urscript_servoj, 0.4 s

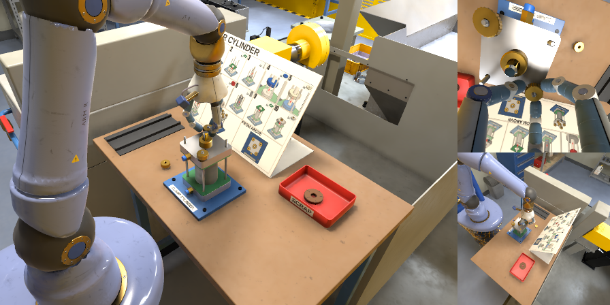R joints -7 14 7 103 -2 63 -56, 471 92 162, 0 0 -100, 34 94 0, 27, tips 0 -22 145, 19 9 145, -18 14 145. Torso joints 503. Base. Camera 1 -407 646, 57 52 -64, 69 -72 3
servoj([-0.1206, 0.2483, 0.1155, 1.8040, -0.0307, 1.0911, -0.9743])
rq_move(206)
set_thumb([0.000, -0.022, 0.145])
set_index([0.019, 0.009, 0.145])
set_middle([-0.018, 0.014, 0.145])
set_torso([0.503])
set_base([0.000, 0.000, 0.0000])

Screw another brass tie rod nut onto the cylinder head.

servoj([-0.0388, 0.2495, 0.2135, 1.8054, -0.0578, 1.0941, -1.6407])
rq_move(196)
set_thumb([0.000, -0.025, 0.146])
set_index([0.021, 0.012, 0.146])
set_middle([-0.021, 0.013, 0.146])
set_base([0.000, 0.000, 0.0001])
